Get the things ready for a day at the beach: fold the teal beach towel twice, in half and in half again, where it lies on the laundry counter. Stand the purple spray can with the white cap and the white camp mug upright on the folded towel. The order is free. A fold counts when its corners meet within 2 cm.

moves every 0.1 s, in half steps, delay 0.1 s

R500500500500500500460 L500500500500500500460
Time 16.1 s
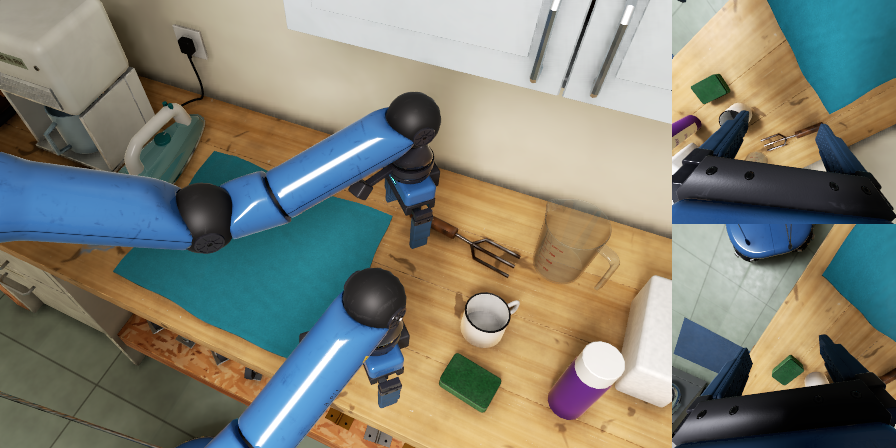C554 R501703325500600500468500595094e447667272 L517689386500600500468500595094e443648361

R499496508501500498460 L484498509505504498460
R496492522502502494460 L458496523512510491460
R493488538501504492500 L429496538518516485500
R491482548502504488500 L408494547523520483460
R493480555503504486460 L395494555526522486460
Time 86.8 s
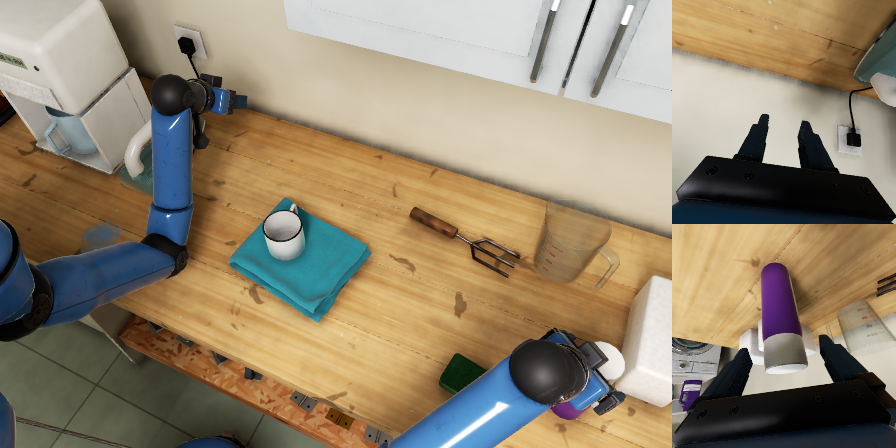C554 R586709326557577529454500589094e486689275 L431699481527567569407500536042e397725396

R527534514
R521524512
R512512507
hold
hold
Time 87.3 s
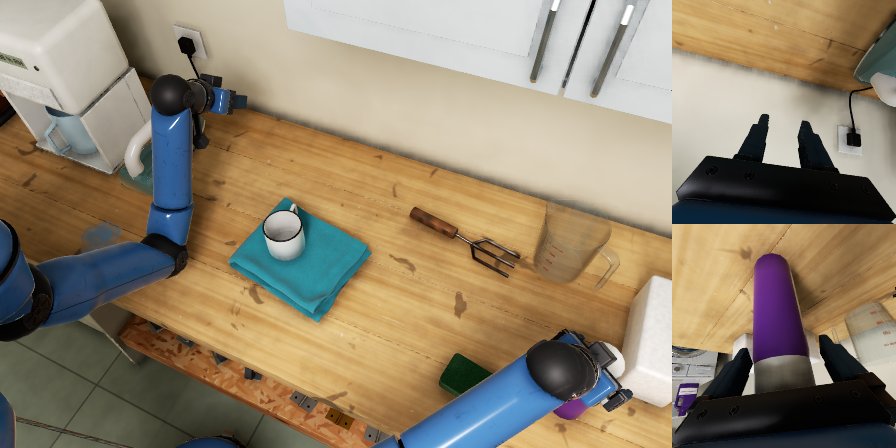C554 R592716329557577529454500589094e488682276 L430699481527567569407500536042e397725396

R498500499500500500460
R500500500500500500460
R500500500500500500460
R500498500500500500460
R498498499500500500460
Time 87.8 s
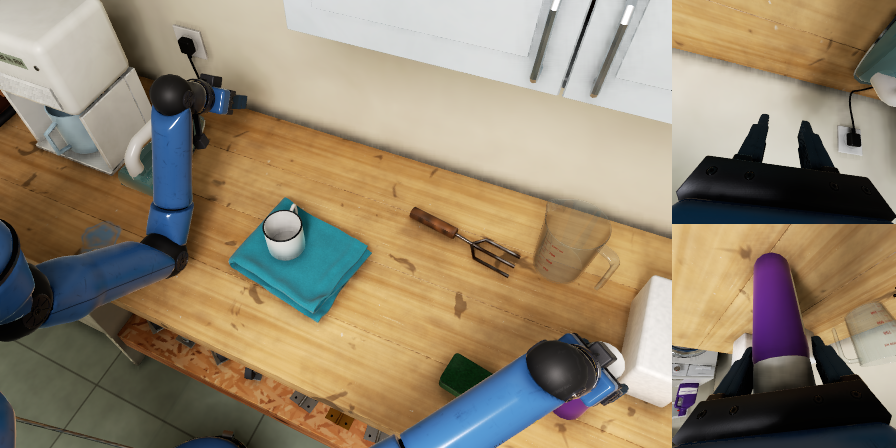C554 R592716329557577529454500589064e488682276 L430699481527567569407500536042e397725396

R498498499500500500460
R500498500500500500490
R500498500500500500490
R500498500500500500490
hold
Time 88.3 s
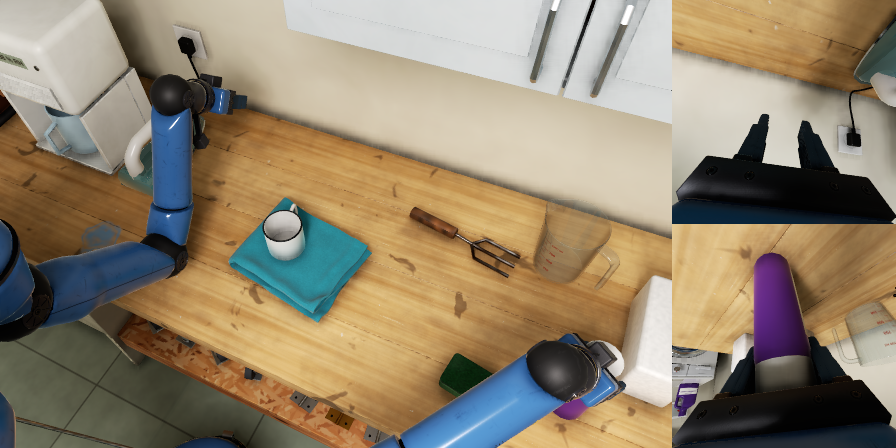C554 R592716329557577529454500589064e488682276 L430699481527567569407500536042e397725396

hold
R498498499
hold
hold
R497474501
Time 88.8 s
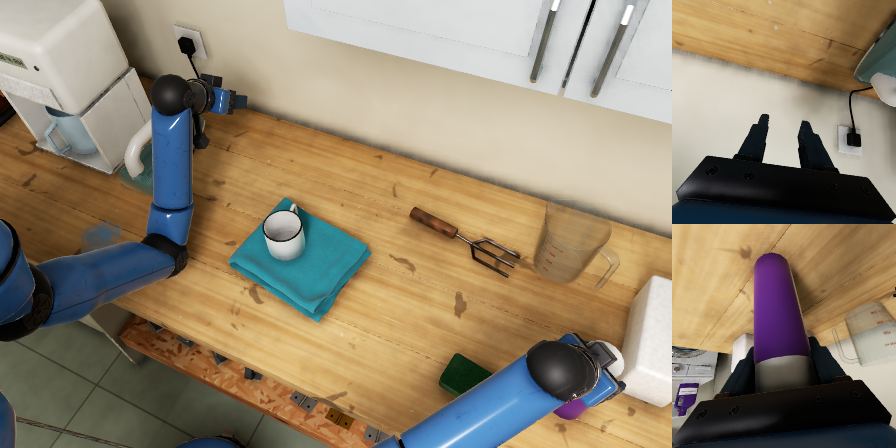C554 R592716329557577529454500589064e488682276 L430699481527567569407500536042e397725396

R495448502500498500500
R492420505501496498500
R484408509501496498500
R463412527500492500500
R437432543500488500500
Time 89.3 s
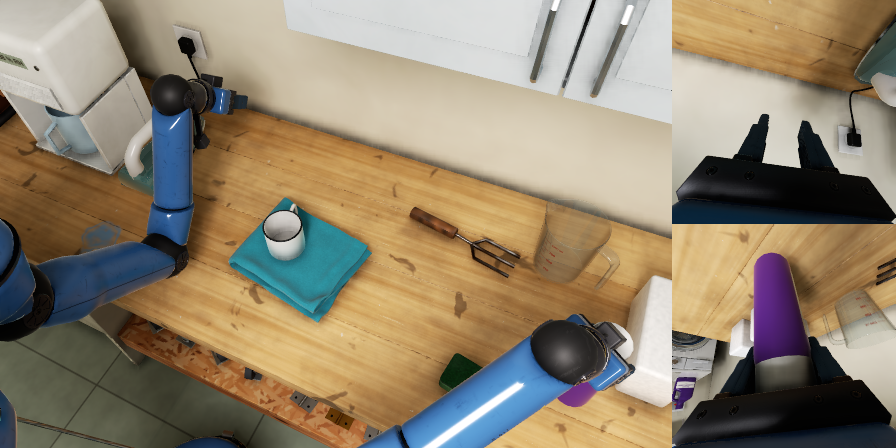C554 R590699331557576531452500588064e489678277 L431699481527567569407500536042e397725396

R420462556500484500500
R413488562500484500500
R410500565500484500500
R408502565500484500500
R408500565500482500500
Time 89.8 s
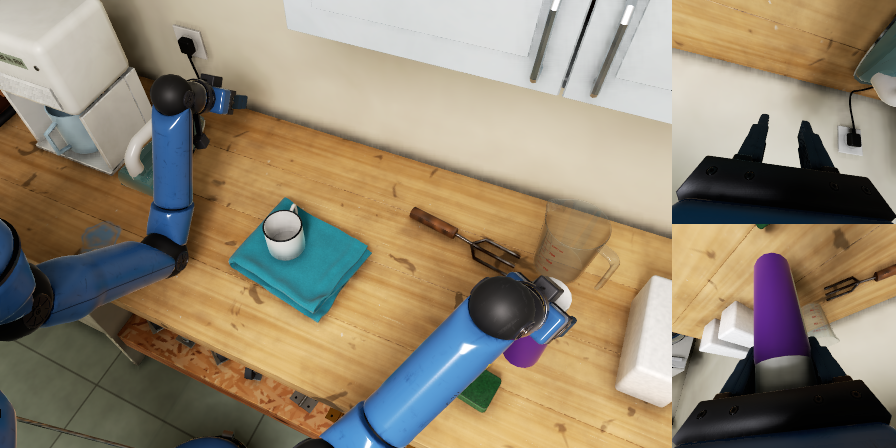C554 R565692348551577539439500579064e479689285 L431700481527567569407500536042e397725396

R408500565500482500500
R406500566500484500500
R406502566500484500500
R408500565500484500500
R409500563500484500500
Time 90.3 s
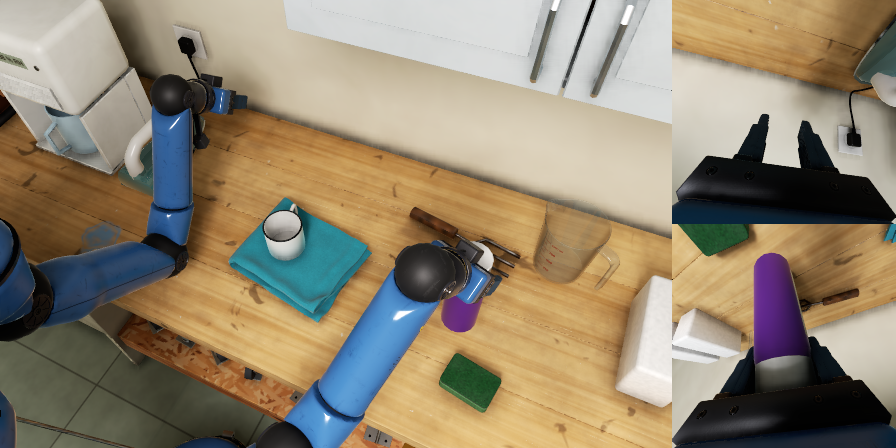C554 R542693365545576546428500569064e471696292 L431699481527567569407500536042e397725396

R409500563500484500500
R409500563500482500500
R409498563500482500500
R409500563500484500500
R409502563502484501500
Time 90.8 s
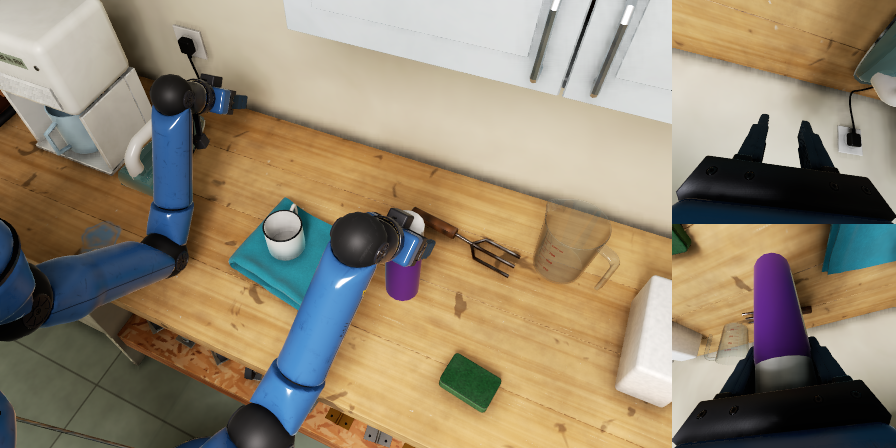C554 R515694384536577553417501556064e457699302 L431699481527567569407500536042e397725396

R407504562502484501500
R410508559500484500500
R415514558500486500500
R423522553500486500500
R433528544500488500500
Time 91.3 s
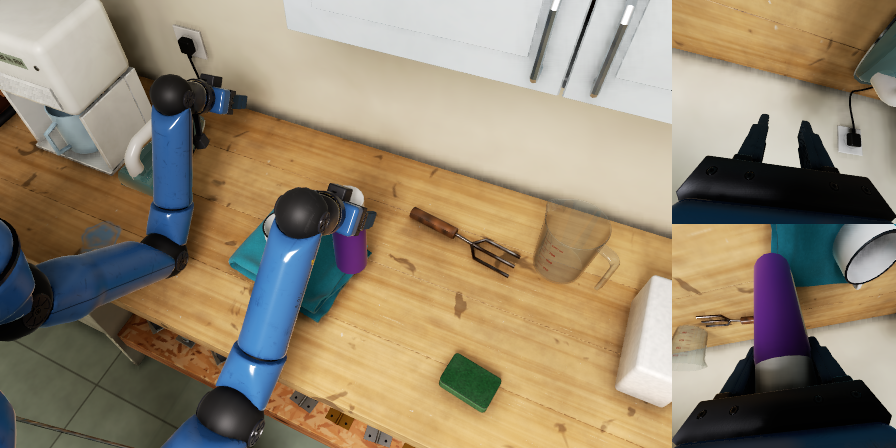C554 R491698400528576558410500544064e446700308 L430700481527567569407500536042e397725396

R447532534500492500500
R461534524500494500500
R478532513
R491530501
R499516497
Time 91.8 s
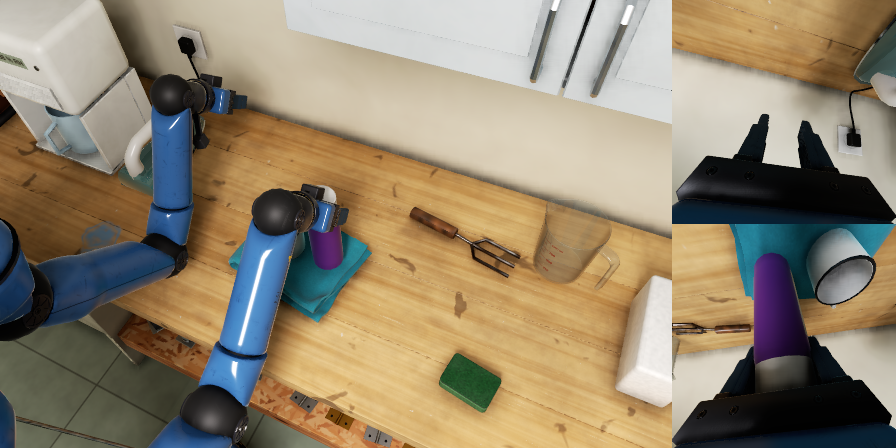C554 R482708406526576559408500539064e440704308 L430700481527567569407500536042e397725396

R499502497
hold
hold
hold
R500500500
R501504498
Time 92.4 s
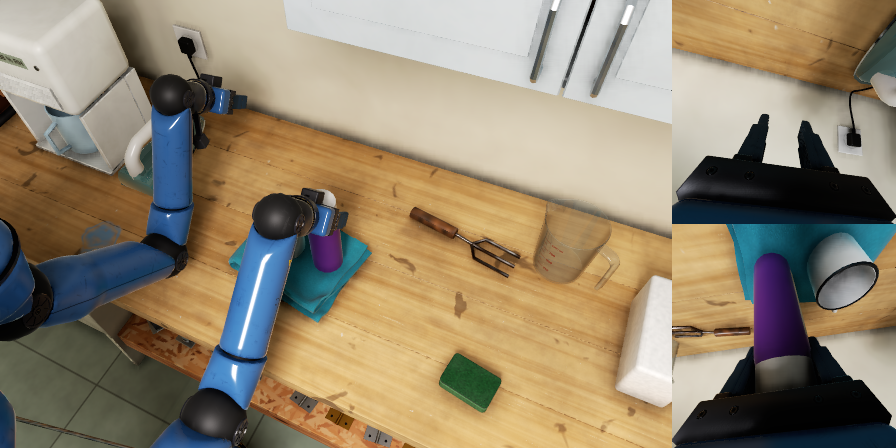C554 R482709406526576559408500539064e440704308 L430700481527567569407500536042e397725396

R499506497
R499506497
R498506499
R498506499
R498506499
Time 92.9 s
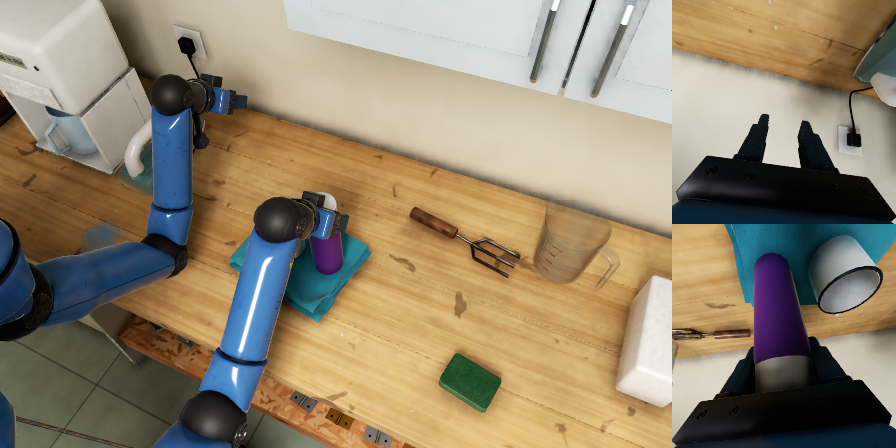C554 R482711406526576559408500539064e440706307 L430699481527567569407500536042e397725396

R499508497
R499508497
R501508498
R500498500
R500496500
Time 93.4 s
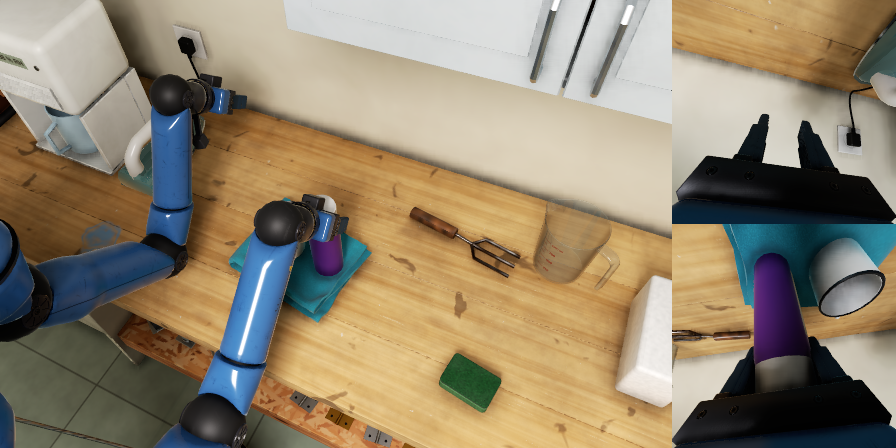C554 R482712406526576560408500539064e440706307 L430699481527567569407500536042e397725396

hold
hold
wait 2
R500502500500500500530
hold
hold
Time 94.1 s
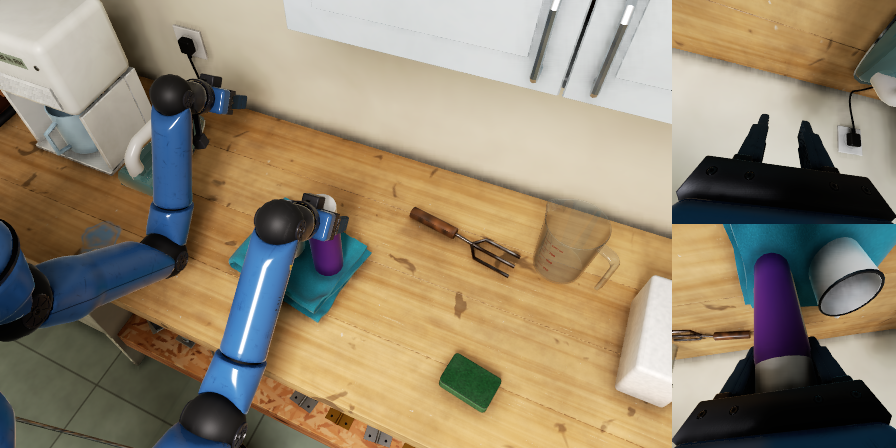C554 R482712406526576559408500539064e440706307 L430699481527567569407500536042e397725396

hold
hold
hold
hold
hold
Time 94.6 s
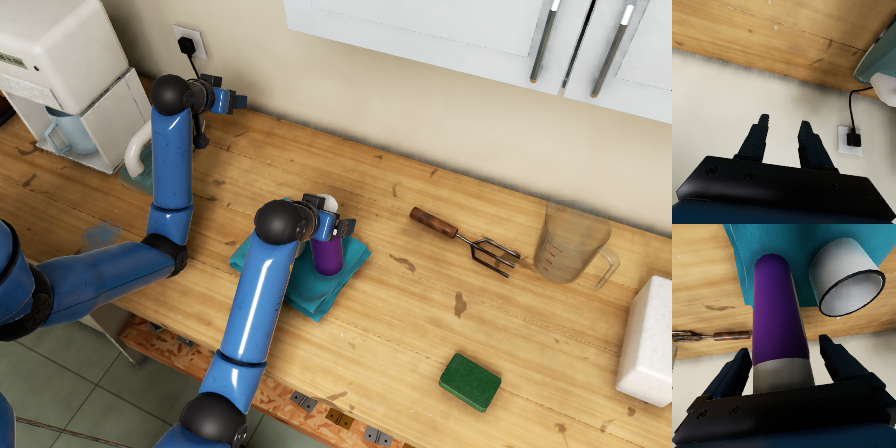C554 R482712406526576559408500539094e440706307 L430699481527567569407500536042e397725396

hold
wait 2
R492482482
R486464463
R481452446
R479448435502500501500
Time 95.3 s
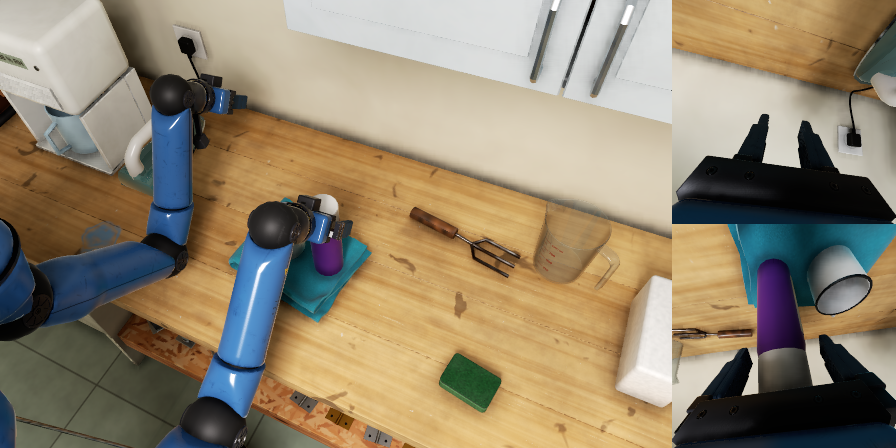C554 R479706399526576559408500539094e439709305 L430700481527567569407500536042e397725396

R482448425503500499500
R488452421504500499500
R494458428505500498500
R498466435503500497500
R497470444503500499500
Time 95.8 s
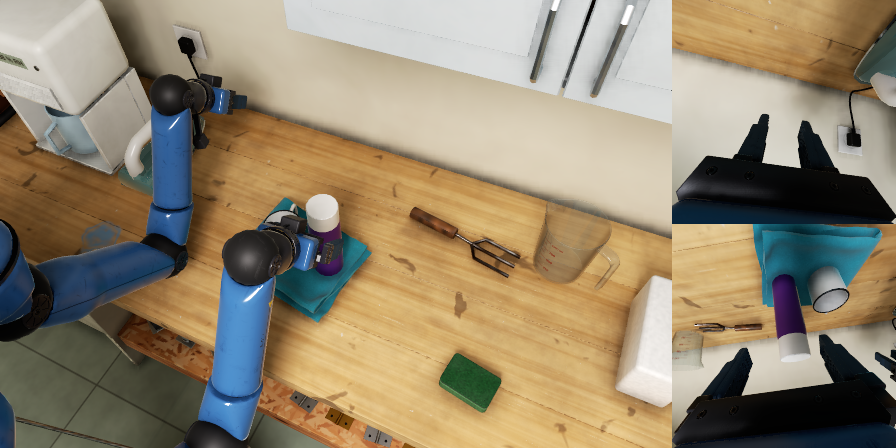C554 R477694382527573563408500539094e440714301 L430699481527567569407500536042e397725396

R497476454503500499500
R499488474
R499496491
hold
hold
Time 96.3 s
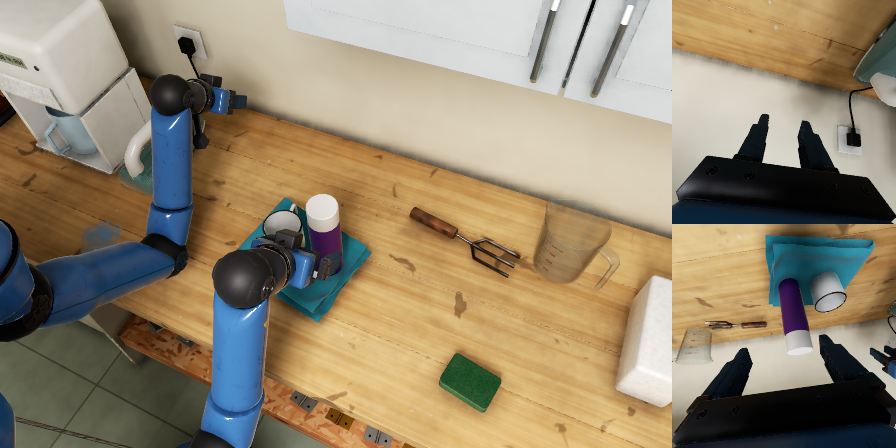C554 R476690374527572564408500539094e441716299 L430699481527567569407500536042e397725396

hold
hold
hold
hold
hold
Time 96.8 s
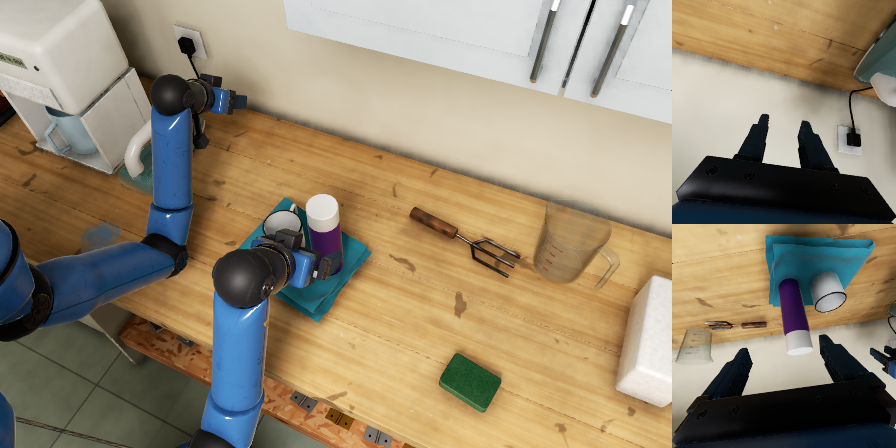C554 R476690374527572564408500539094e441716299 L430699481527567569407500536042e397725396

hold
hold
hold
hold
hold
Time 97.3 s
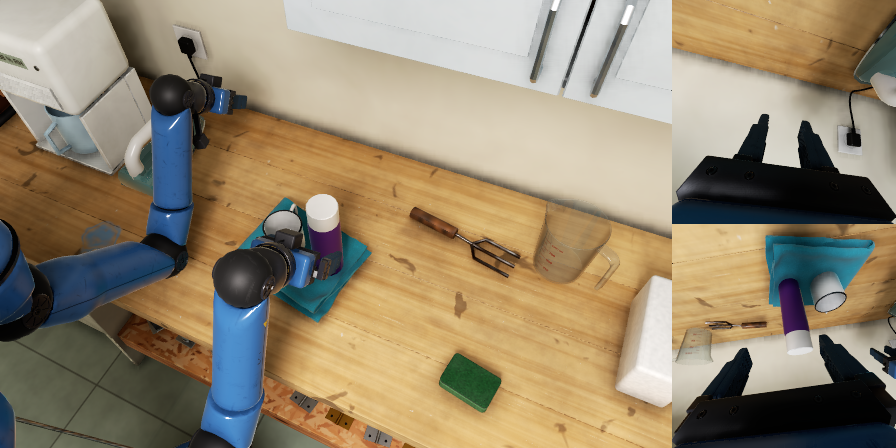C554 R476690374527572564408500539094e441716299 L430699481527567569407500536042e397725396

done
